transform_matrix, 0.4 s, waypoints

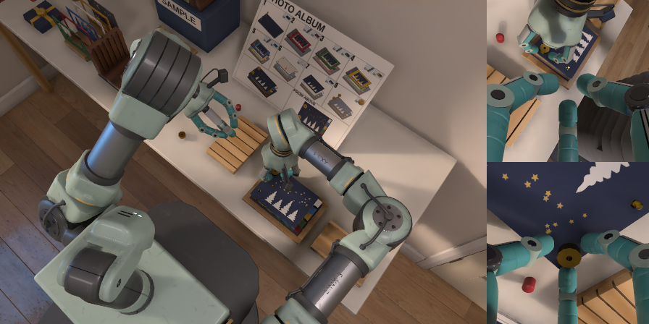R 470 21 856, 0 0 -100, -34 94 0, 29, tips 0 -23 146, 20 10 146, -19 11 146. L 408 140 1035, 17 -73 -67, -38 -67 63, 19, tips 0 18 147, 15 -9 147, -15 -9 147. Base. Camera 84 -161 1802, 33 26 -91, 65 -76 2
right matrix: -0.941 -0.339 0.001 0.470 -0.339 0.941 0.000 0.021 -0.001 0.000 -1.000 0.856; gripper: 0.029; thumb: 0.000 -0.023 0.146; index: 0.020 0.010 0.146; middle: -0.019 0.011 0.146
left matrix: 0.907 -0.384 0.171 0.408 -0.148 -0.672 -0.725 0.140 0.394 0.633 -0.667 1.035; gripper: 0.019; thumb: 0.000 0.018 0.147; index: 0.015 -0.009 0.147; middle: -0.015 -0.009 0.147
base: 0.000 0.000 0.000

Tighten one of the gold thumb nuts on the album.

right matrix: -0.233 -0.972 0.002 0.470 -0.972 0.233 0.001 0.024 -0.001 -0.002 -1.000 0.856; gripper: 0.037; thumb: 0.000 -0.025 0.146; index: 0.022 0.013 0.146; middle: -0.023 0.013 0.147
left matrix: 0.907 -0.384 0.171 0.408 -0.148 -0.673 -0.725 0.140 0.393 0.632 -0.668 1.035; gripper: 0.020; index: 0.016 -0.009 0.147; middle: -0.016 -0.009 0.147
